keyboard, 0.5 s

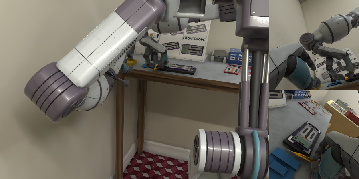R 120 419 1360, 0 100 0, 96 0 -27, 0, tips 24 46 133, 28 68 136, 9 55 79. L -9 371 1287, 44 36 82, 4 91 -42, 12, tips 22 -35 154, 23 -82 155, 9 -54 92. Base. Camera 1254, 1 37 93, 100 -3 0

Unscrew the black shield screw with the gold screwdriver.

R> r21
